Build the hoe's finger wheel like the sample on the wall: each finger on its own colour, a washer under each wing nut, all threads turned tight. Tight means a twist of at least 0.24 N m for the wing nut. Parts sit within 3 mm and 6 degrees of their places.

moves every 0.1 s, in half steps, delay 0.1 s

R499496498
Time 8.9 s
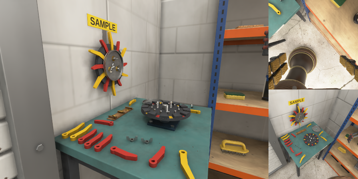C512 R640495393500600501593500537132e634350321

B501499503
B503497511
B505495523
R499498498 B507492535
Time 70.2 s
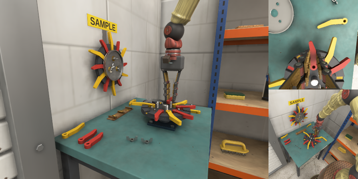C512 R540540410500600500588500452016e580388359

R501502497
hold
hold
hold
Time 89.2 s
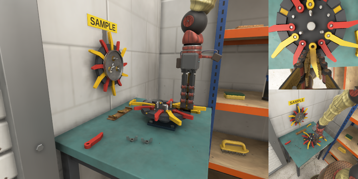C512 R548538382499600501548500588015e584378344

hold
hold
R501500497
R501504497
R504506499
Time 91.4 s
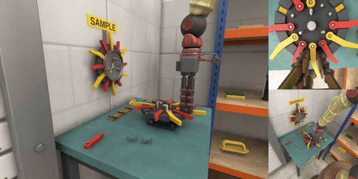C512 R549539382499600501548500588023e584379344

R523468536
R538476565500498500500
R551488592500496500500
R560500606
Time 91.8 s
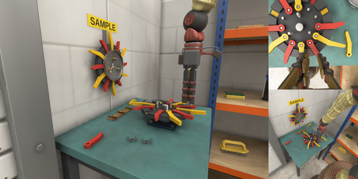C512 R556535395499600500547500588023e590378350

R563504614502496499500
R560518604502496499500
R550538588
R536554560501498497500
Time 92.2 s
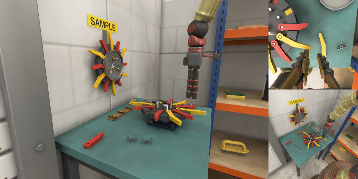C512 R569541419499600500545501589022e595385363

R519562531
R507554508
R501534497
R499512498
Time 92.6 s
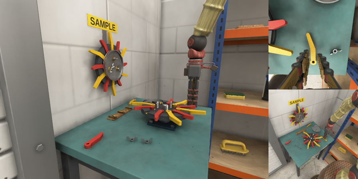C512 R570550422500600500544500590022e594394370

R501502497
hold
hold
hold
R501500496
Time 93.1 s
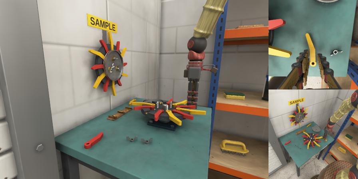C512 R570551422500600500544500590022e594394371

R501506496
R502516495501502502500
R501522497
R503518497
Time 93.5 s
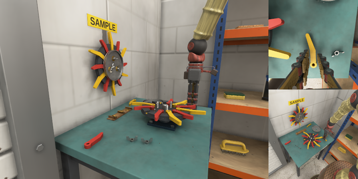C512 R570555422499600501545500589023e594396372

R501510497500500500488
hold
R501498497
hold
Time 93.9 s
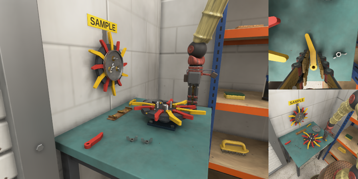C512 R570557422499600500545500589021e593398373

hold
hold
hold
hold
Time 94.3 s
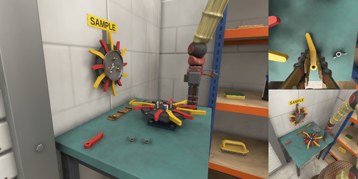C512 R570557422499600500545500589016e593398373

R499494498502500499493
R499486498
R501474497
R499452498500502500500
R494432496498506501504
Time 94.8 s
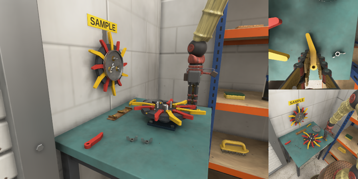C512 R570552422500600501546499589016e594394371

R473418490498522501500
R449422486500538500500
R421442481499560498500
R400466475497576499500
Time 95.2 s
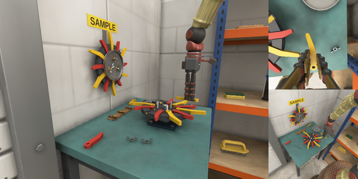C512 R563538420499600502563499578016e591385363

R389484473498584501500
R389494473501584502500
R404500474501576502500
R423502478501564502500
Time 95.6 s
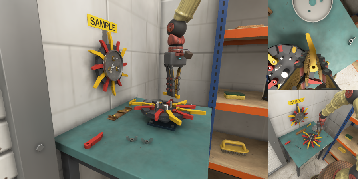C512 R539535415501600501596499529016e580388359

R450506485501542504500
R476510491501520502500
R492506496501508502500
hold
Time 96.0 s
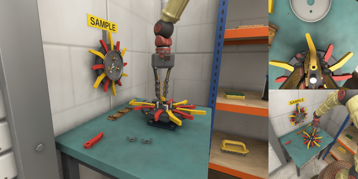C512 R530537412500600501600500503016e575390359

hold
hold
R501498497
hold
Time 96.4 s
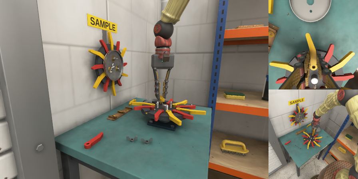C512 R529537412500600501600500502016e575390359

R503498497
hold
hold
hold
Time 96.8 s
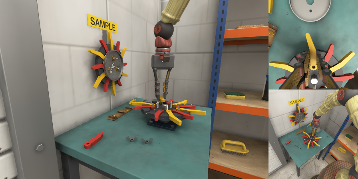C512 R530538412500600501600500502016e576390359

hold
R499500498
R499504496500498500500
R501504496
R501504497
